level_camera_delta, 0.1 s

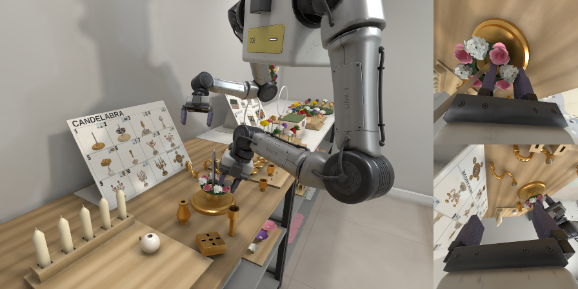R -76 272 1002, -10 82 -56, 98 0 -19, 94. L 42 406 733, -35 94 2, 94 35 -6, 34. Base. Camera 473, 1 34 94, 100 -2 0

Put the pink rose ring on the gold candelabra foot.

R500500500 L498506499500500500494 B500500500
